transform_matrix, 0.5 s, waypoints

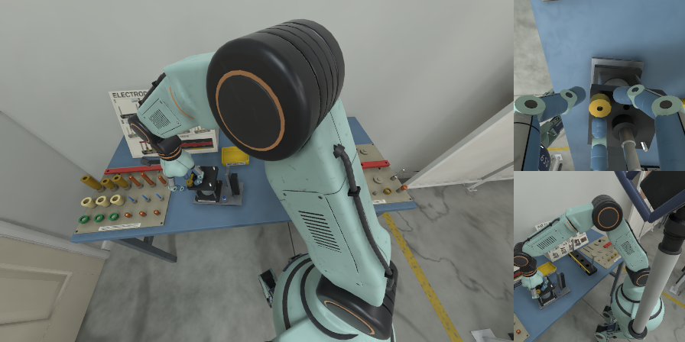R 427 269 1010, 0 0 -100, 62 -79 -1, 36, tips 0 -26 147, 23 13 146, -22 13 146. Base. Head -24 54. Camera 39 180 1520, 53 -24 -81, -41 -91 0
matrix: 0.787 0.617 -0.004 0.427 0.617 -0.787 0.004 0.269 -0.001 -0.006 -1.000 1.010; gripper: 0.036; thumb: 0.000 -0.026 0.147; index: 0.023 0.013 0.146; middle: -0.022 0.013 0.146
base: 0.000 0.000 0.000
head: -0.419 0.948

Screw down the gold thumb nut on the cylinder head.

matrix: 0.582 0.814 -0.005 0.428 0.814 -0.582 0.003 0.269 -0.001 -0.006 -1.000 1.010; gripper: 0.035; middle: -0.023 0.013 0.147
